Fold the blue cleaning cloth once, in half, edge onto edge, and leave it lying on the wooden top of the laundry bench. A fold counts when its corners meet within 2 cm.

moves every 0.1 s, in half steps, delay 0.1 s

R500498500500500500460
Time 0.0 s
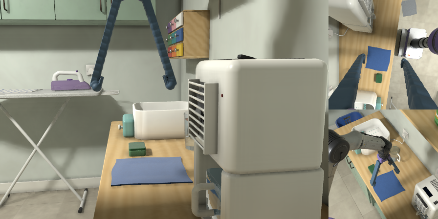C509 R478517472501600499401501487190e405338440

R498504496500492500460
R496518489500482500460
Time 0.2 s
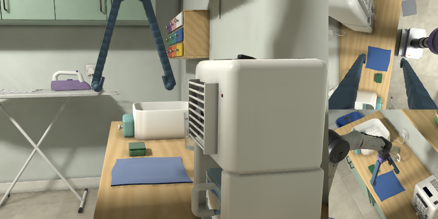C509 R478517472501600499401501486174e405338440

R498532487500472500460
R498540490500466500460
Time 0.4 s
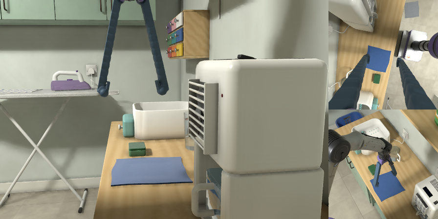C509 R477520470501600499403500478139e406339440

R497546495500464500460
R498548496501462498460
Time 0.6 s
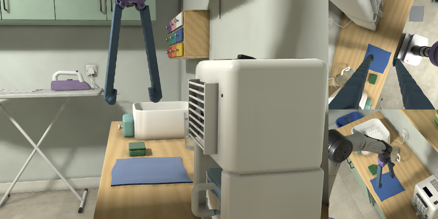C509 R477525469500600499407500464099e409340441

R500546494501462498460
R498546493500462500475
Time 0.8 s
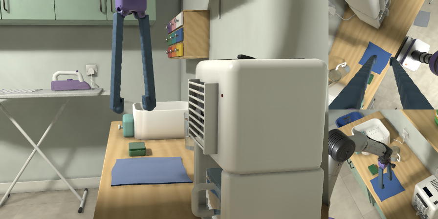C509 R477531469500600500413500451058e412342442

R498546496500462500500
R500546497501462498500
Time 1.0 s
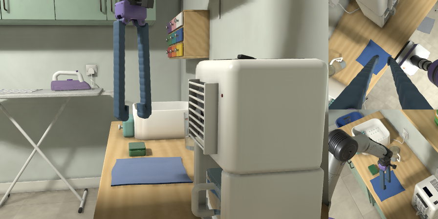C509 R477537469500600499421500439045e415345443

R500546497501462498500
R500546497500462500500
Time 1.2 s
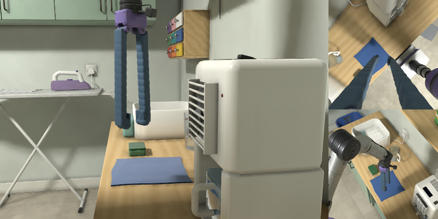C509 R477542468500600500431500428045e419348444

R500548497500464500500
R498546496501464498500
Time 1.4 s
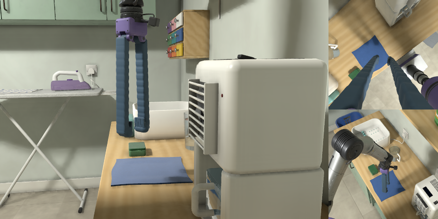C509 R477548468499600499442499418045e422351446

R500546497501462498500
R500546497501462498500
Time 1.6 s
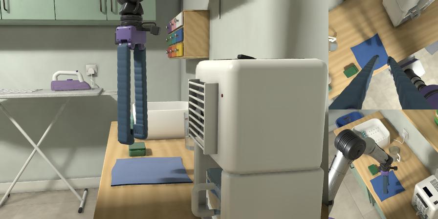C509 R477553468499600500454500411045e426354447

R500546500500462497500
R498546499500462497500
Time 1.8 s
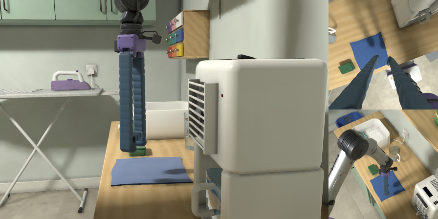C509 R477559468500600500468500405045e429357448

R500546500501462498500
R501548498500462500500
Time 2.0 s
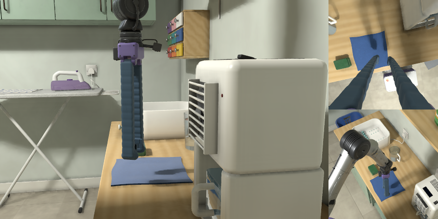C509 R476564468500600499483499402045e432361450

R500542497500466500500
R500532500501474498500
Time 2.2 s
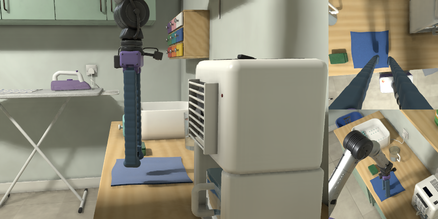C509 R477570468499600499497499400045e436365451

R498518499501484498500
hold
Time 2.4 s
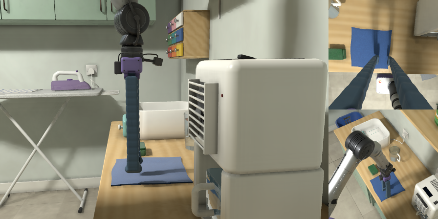C509 R476573468500600500506500400045e438368452

R500498500
R501498498500500500500
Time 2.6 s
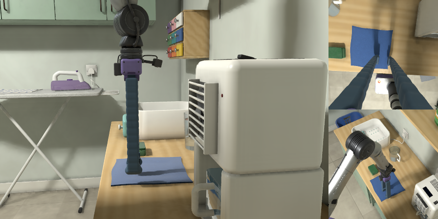C509 R476574468500600500507500400045e439368452

R501498498
hold
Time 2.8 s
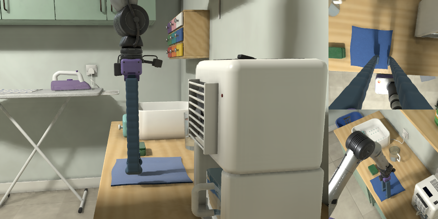C509 R477574468500600500507500400045e439369452

R504510501
R513530500500498500500
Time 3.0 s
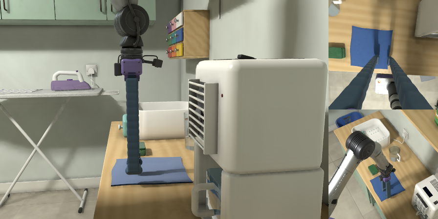C509 R477574468500600500507500400045e439369452

R513540500
R506534500
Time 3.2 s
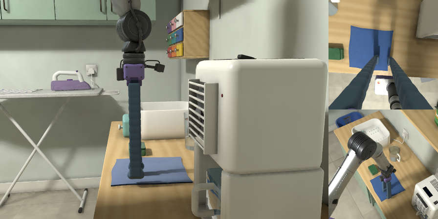C509 R478579468499600499508500400045e441372453

R500522500
R500514500
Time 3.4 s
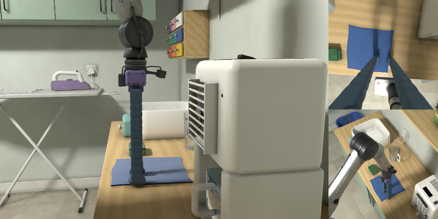C509 R479582468499600500508500400045e444375454

R500518500
hold
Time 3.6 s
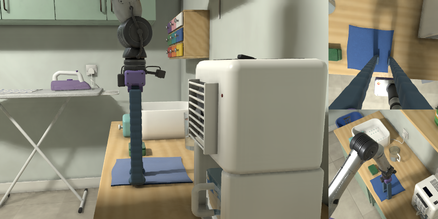C509 R479582468500600500508500400045e444375454

hold
R500516500500500500490
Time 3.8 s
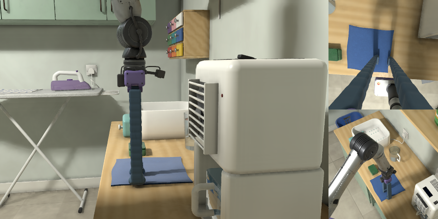C509 R479582468500600500508500400045e444375454

R500516500500500500490
R500516500500500500490
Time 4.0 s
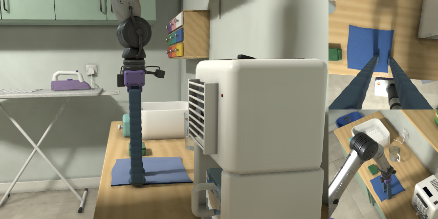C509 R479582468501600500508500400040e444375454

R498516499499500502490
R497516497499500502490
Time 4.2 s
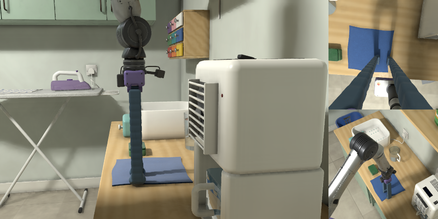C509 R479582468501600500508500400032e444375454

R497516497499500502490
R497516497499500502490
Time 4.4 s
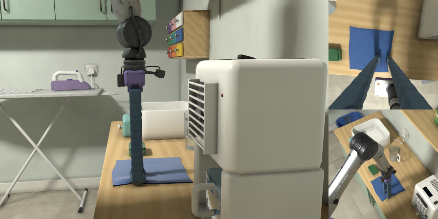C509 R479582468501600500508500400026e444375454

R497518500502500501490
R497518500502500501490
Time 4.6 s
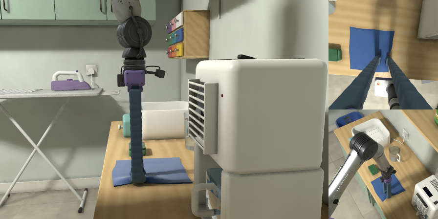C509 R479582468501600500508500400021e444375454

R494516498500500503491
R494516498499500502492
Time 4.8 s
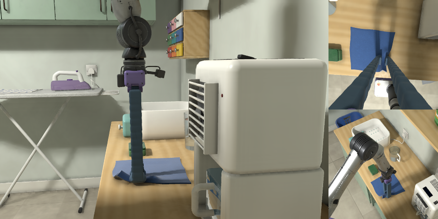C509 R479582468501600500508500400012e444375454

R497516497499500502495
R497516497499500502495
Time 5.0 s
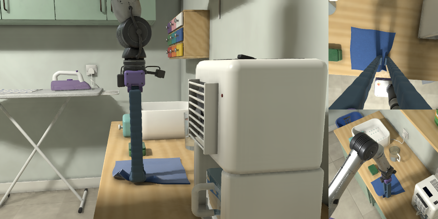C509 R479582468501600500508500400006e444375454

hold
hold
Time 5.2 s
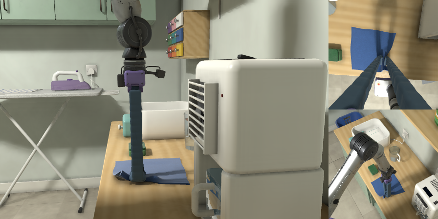C509 R479582468501600500508500400004e444375454

hold
R495516496499500502490
hold
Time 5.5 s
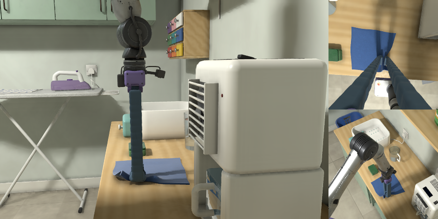C509 R479582468501600500508500400004e444375454

hold
hold
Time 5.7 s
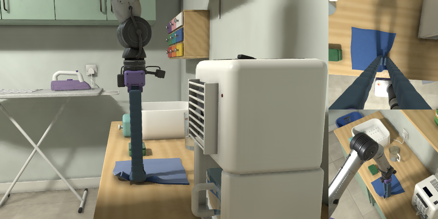C509 R479582468501600501508500400003e444375454

R493500502490500502500
R493484505482500500500
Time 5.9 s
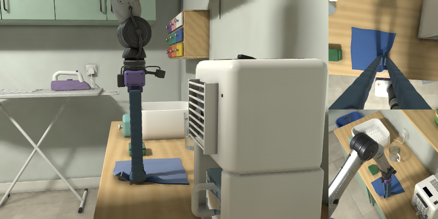C509 R479582468500600500508500400002e444375453

R496472510477498499500
R497462516472498499500
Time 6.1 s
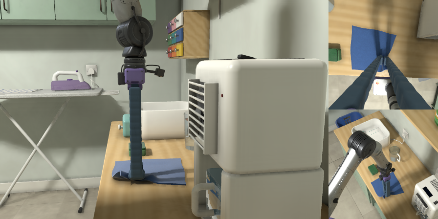C509 R478580469500600493508493401002e442375458

R497458519467500498500
R498464524463500497500
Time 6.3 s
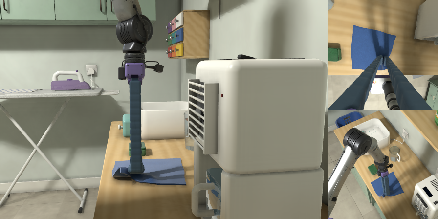C509 R478576471501598482509482402002e438374464

R496472526463500497500
R496486529463500497500
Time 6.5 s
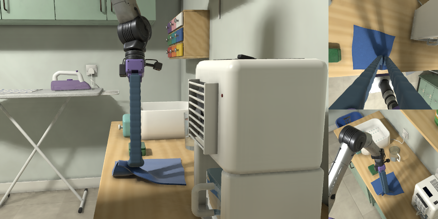C509 R478572474502595470508469405002e434376474

R495494530464500496500
R497498534464498496500
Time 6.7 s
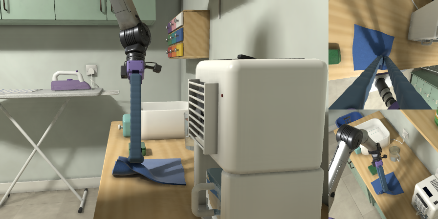C509 R478571477503590457507457410002e432382484

R496500536463498497500
R493502539463498497500
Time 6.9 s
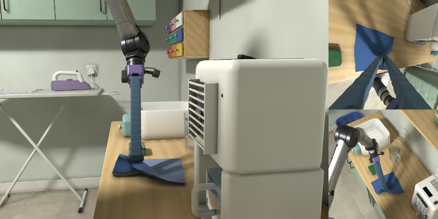C509 R478571481504584446507445417002e430390494

R493504542466498497500
R495502543466498497500
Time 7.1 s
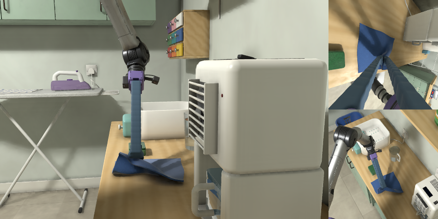C509 R477571486505576435506435425002e428402504

R495502543467498495500
R494502529477498496500
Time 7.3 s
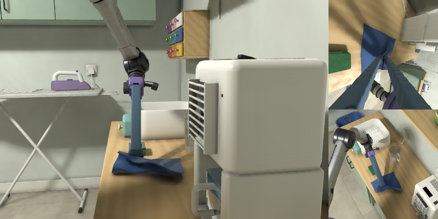C509 R477571491505567426506426433002e427415513

R495500509490498499500
hold
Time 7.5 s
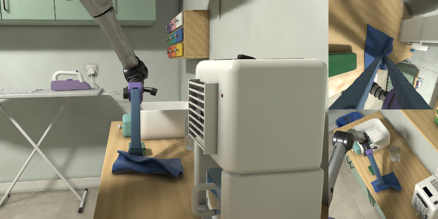C509 R477572494507561421505421439002e424426519

R500500497
hold
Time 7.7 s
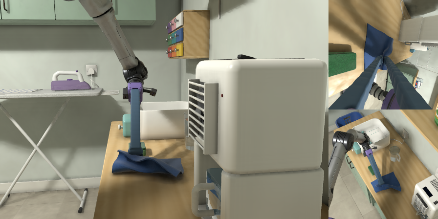C509 R477572493507561421505421439002e424427519

hold
R500496497
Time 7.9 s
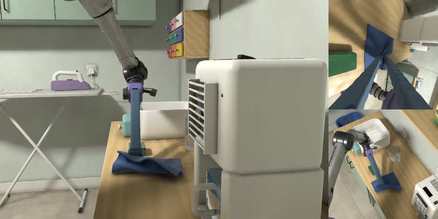C509 R477572493507561421505421439002e424427519

R498494496
hold
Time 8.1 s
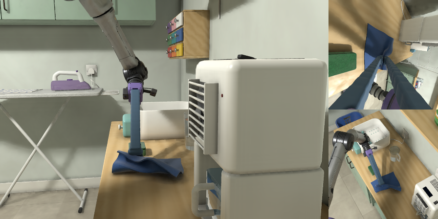C509 R476572493507561421505421439002e424427519

hold
hold
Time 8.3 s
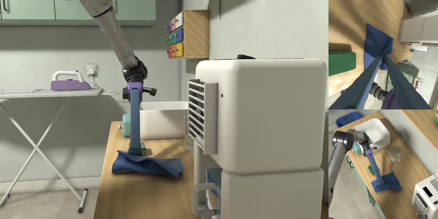C509 R476572493507561421505421439002e424427519

R507504514498488499500
R512512529496474499500
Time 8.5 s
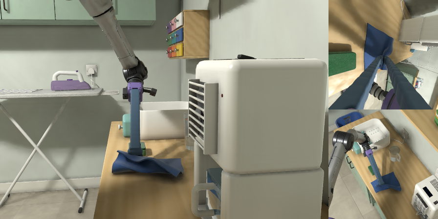C509 R477572493507561421506421439002e424427519

R511514536494466498500
R508510533495466496500
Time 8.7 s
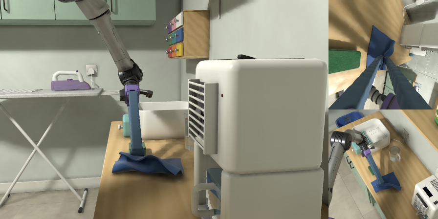C509 R478574497516560421512420442002e421428522

R501502530497466497500
R491500529494468498500
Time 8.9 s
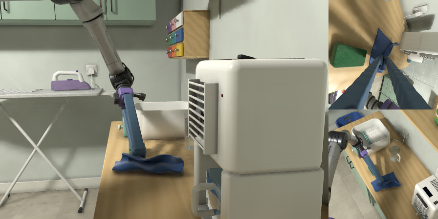C509 R479575501527558423519418445002e416429526

R484496528493470496500
R483494523493474496500
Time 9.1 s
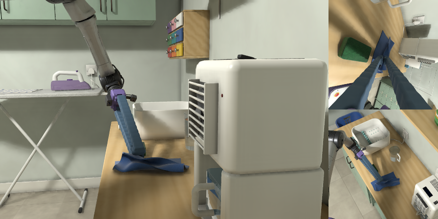C509 R477575504537555425524417450001e410428530

R490494512496484499500
hold
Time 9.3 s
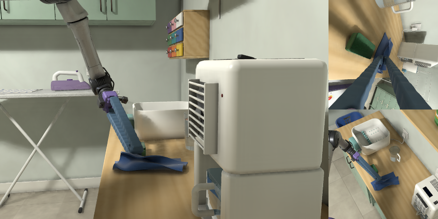C509 R475575507545553428527415455001e403427533

R501498498
R501498498502502501500
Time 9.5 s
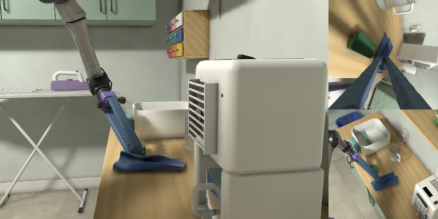C509 R475575507545553428528415455001e402427534

hold
hold
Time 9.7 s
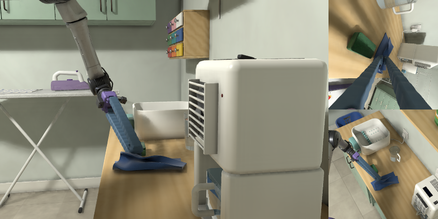C509 R475575507544553428528415455001e402427534

R498496499
hold
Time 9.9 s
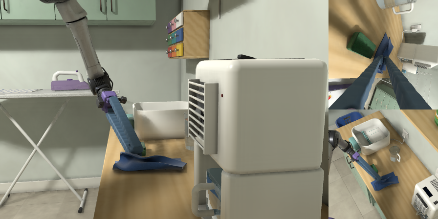C509 R475575507544553428528415455001e402427533

hold
hold
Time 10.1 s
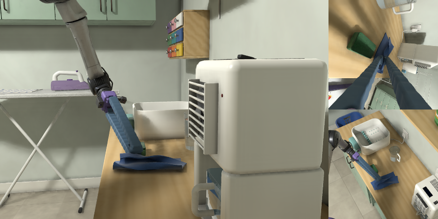C509 R475575507544553428528415455001e402427534

hold
hold
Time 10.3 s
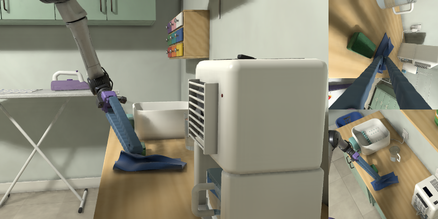C509 R475575507544553428528415455001e402427533

hold
hold
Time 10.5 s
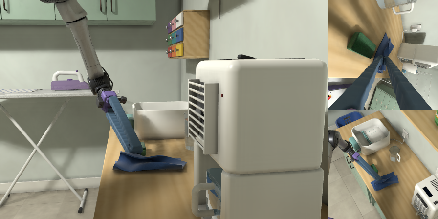C509 R475575507544553428528415455000e402427533

hold
hold
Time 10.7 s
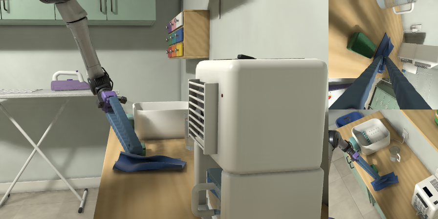C509 R475575507544553428528415455000e403427533

hold
hold
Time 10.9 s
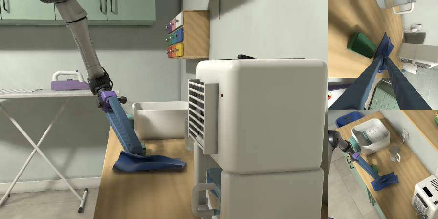C509 R475575507544553428528415455000e402427533

hold
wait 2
R496482499500488500500
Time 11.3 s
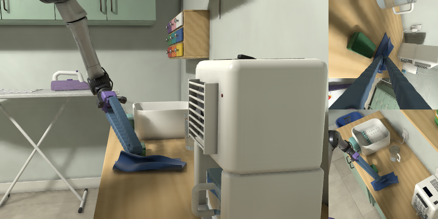C509 R475575507544553428528415455000e402427533

R491468498500476500500
R487462500501472498500
